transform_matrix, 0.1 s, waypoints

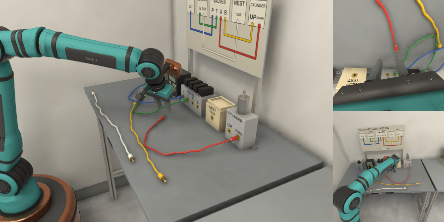R 701 -279 88, 31 27 -91, -51 86 8, 36. Camera 309 -1165 558, 37 81 -45, 90 -43 -4
matrix: -0.806 -0.506 0.307 0.701 -0.436 0.858 0.270 -0.279 -0.400 0.084 -0.913 0.088; gripper: 0.036

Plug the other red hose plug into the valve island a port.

matrix: -0.745 -0.589 0.315 0.698 -0.531 0.808 0.255 -0.235 -0.404 0.023 -0.914 0.064
